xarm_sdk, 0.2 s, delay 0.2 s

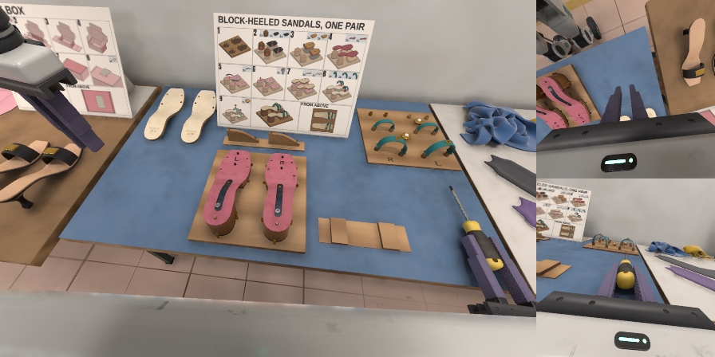R 304 -438 26, 100 -7 -6, -7 -100 0, 32. L 410 360 181, 0 0 -100, 26 97 0, 19. Head 3 55. Camera 142 3 464, 57 3 -82, 5 -100 0
right.set_servo_cartesian([303.8, -438.2, 25.5, 178.2, -86.3, -2.2])
right.set_gripper_position(215)
left.set_servo_cartesian([410.1, 359.7, 180.5, 179.7, 0.0, 164.9])
left.set_gripper_position(126)
head.move(2.8, 54.9)

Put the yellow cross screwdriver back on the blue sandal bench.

right.set_servo_cartesian([303.2, -438.1, 22.2, 177.8, -86.3, -1.8])
right.set_gripper_position(1)
left.set_servo_cartesian([410.0, 359.8, 180.5, 179.7, 0.0, 164.9])
